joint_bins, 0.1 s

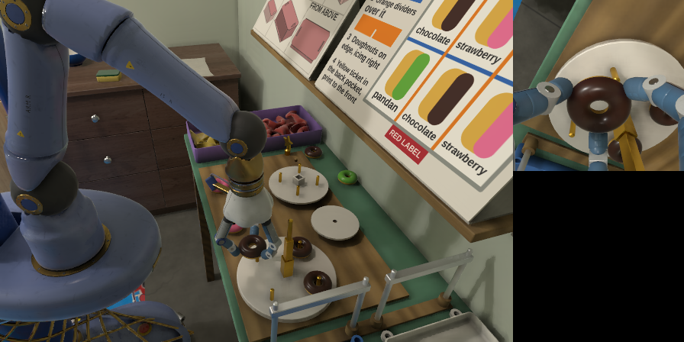R joints -2 13 -5 115 4 49 -33, 458 -13 95, 5 3 -100, 89 46 5, 49, tips 0 -33 146, 28 16 146, -28 16 146. Torso joints 417. Base. Camera 515 -483 619, -8 80 -59, 99 10 0

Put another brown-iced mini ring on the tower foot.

134 135 126 119 130 131 118 61 128 128 128 128 128 128 128 128 128 128 128 128 128
